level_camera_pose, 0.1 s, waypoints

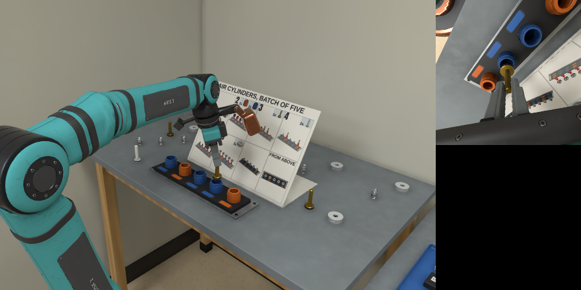R 4 542 1020, 20 98 3, -13 0 99, 11. Base. Camera 664, 1 43 90, 100 -1 0
R501636505520598503487500599011 B500500500

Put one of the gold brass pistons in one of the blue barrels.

R500640505521598503485500599006
